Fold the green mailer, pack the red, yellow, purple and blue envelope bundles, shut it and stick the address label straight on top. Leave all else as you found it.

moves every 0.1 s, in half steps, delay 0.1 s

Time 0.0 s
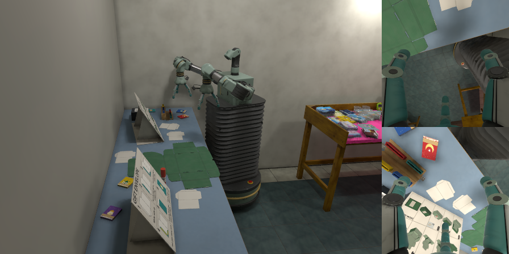C523 R480665791501600499538499407142t500418647i571541647m429541647e478614861 L527659710500600500463500593142t500582647i571459647m429459647e576622665

R501498502 L501498502
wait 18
B500502500
B500507499
B501513497
B501520495
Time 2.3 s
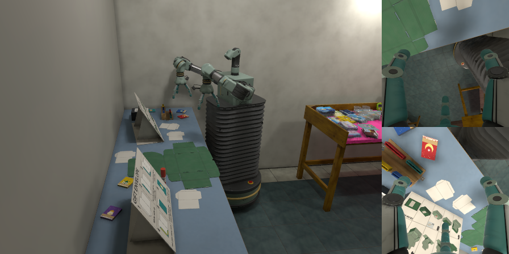C523 R480665791501600499537499407142t500418647i571541647m429541647e479614860 L527658709500600500463500593142t500582647i571459647m429459647e576622664

B501528494
B501535492
B502540491
B502546490
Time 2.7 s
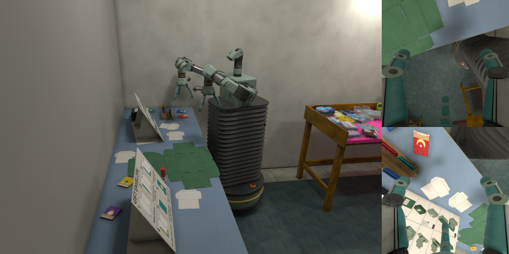C523 R484665781501600499535499406142t500418647i571541647m429541647e483614852 L529658699500600500465500594142t500582647i571459647m429459647e578622654

B502551489
B503556487
B503560487
L504498498 B503565486
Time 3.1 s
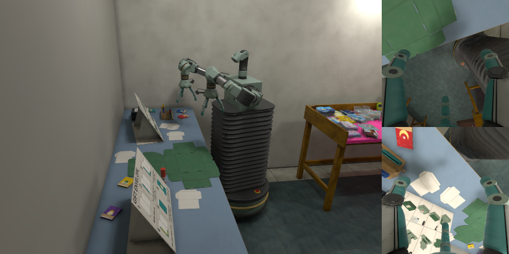C523 R490665764501600499532499405142t500418647i571541647m429541647e492614836 L533658681500600500468500595142t500582647i571459647m429459647e579622635

B503568485
B504570485
B504571485
B504573484
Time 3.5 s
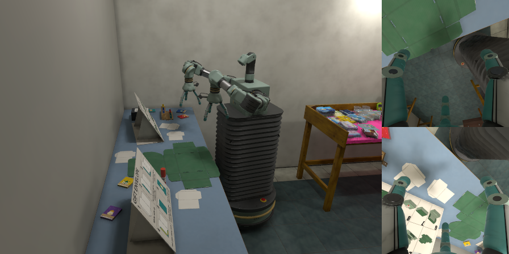C523 R498665741500600499528499404142t500418647i571541647m429541647e502614814 L537658656500600500472500596142t500582647i571459647m429459647e581622609

B503573483
B503573484
B503572484
B504570485
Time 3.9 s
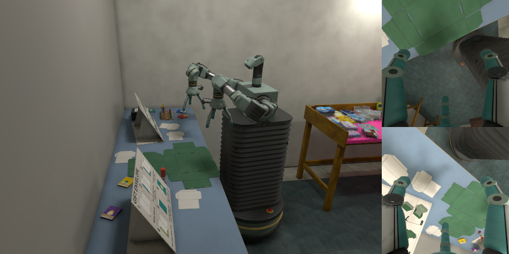C523 R505665716500600499524499403142t500418647i571541647m429541647e512614789 L540658629500600500477500597142t500582647i571459647m429459647e582622581

B504568485
B503565486
B503561486
B503557487
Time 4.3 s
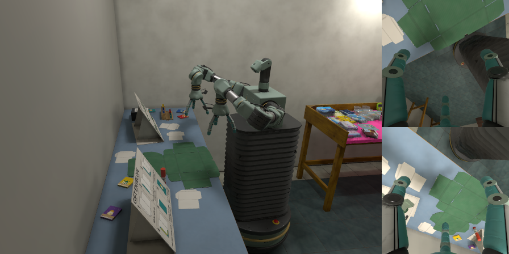C523 R510665693501600500519499402142t500418647i571541647m429541647e521614765 L541659605500600500481500598142t500582647i571459647m429459647e581622554

B503553488
B502547490
B502541491
B501535493
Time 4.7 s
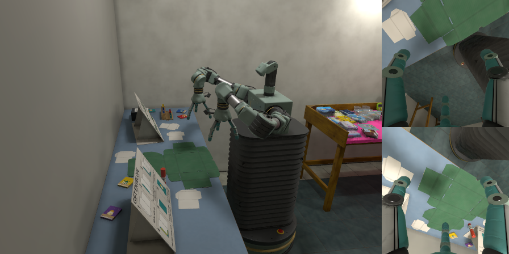C523 R513665676500600500516500401142t500418647i571541647m429541647e527614747 L542659587500600500484500599142t500582647i571459647m429459647e579622534

R503498505 B501529494
B501522495
B501516496
B500509498
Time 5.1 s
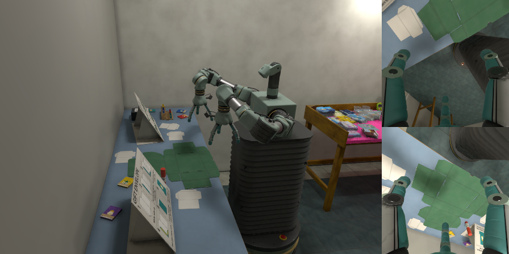C523 R515665667500600500515500401142t500418647i571541647m429541647e530614737 L542659577500600500486500599142t500582647i571459647m429459647e578622522

hold
hold
hold
hold
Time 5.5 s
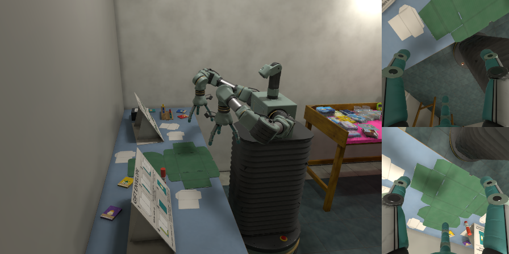C523 R515665666500600499514499401142t500418647i571541647m429541647e530614735 L542658576500600500486500599142t500582647i571459647m429459647e578622520

hold
R485516510499480498500t500504500i497498500m503498500 L480520497499480498500t500496500i496502500m504502500
R468536524495460496500t500504501i495497502m505497502 L460542497497460495500t500496501i495503502m505503502
R451552536494446494500t500512504i485491505m515491505 L442560498494446494500t500488504i485509505m515509505
